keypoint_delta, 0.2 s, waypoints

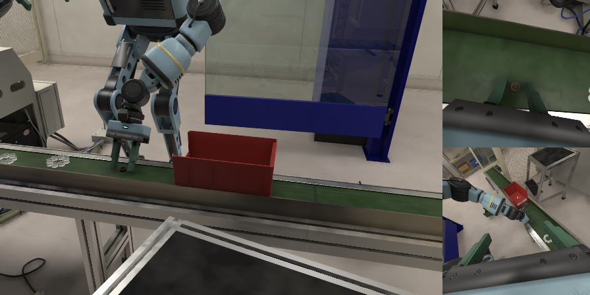R -475 86 1061, 71 60 -37, -54 12 -83, 110. L -266 497 875, -15 85 -50, -96 0 28, 42. Camera 912, 1 44 90, 100 -2 0

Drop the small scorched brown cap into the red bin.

R500500500 L501500500537500489460500511
